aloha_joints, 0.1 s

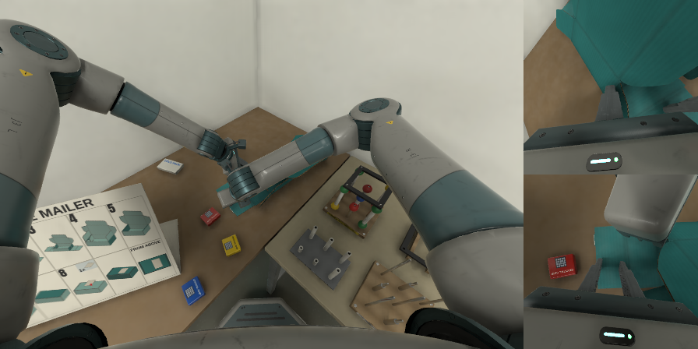R joints 84 9 -112 115 -133 71 -88, 515 79 18, 39 19 -90, 44 -90 0, 41. L joints 105 19 -141 103 -132 16 -143, 649 30 42, 33 -45 -83, -94 -19 -28, 0. Torso joints 756. Base. Head -2 50. Camera 125 -2 627, 64 -2 -76, -4 -100 0
[1.830, 0.328, -2.464, 1.804, -2.313, 0.278, -2.504, 0.00, 1.460, 0.164, -1.952, 2.013, -2.321, 1.247, -1.533, 0.32, 0.756, 0.000, 0.000, 0.000, -0.036, 0.872]

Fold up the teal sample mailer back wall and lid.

[1.830, 0.309, -2.484, 1.788, -2.289, 0.249, -2.509, 0.00, 1.445, 0.161, -1.963, 1.988, -2.337, 1.228, -1.542, 0.32, 0.754, 0.000, 0.000, 0.000, -0.035, 0.871]
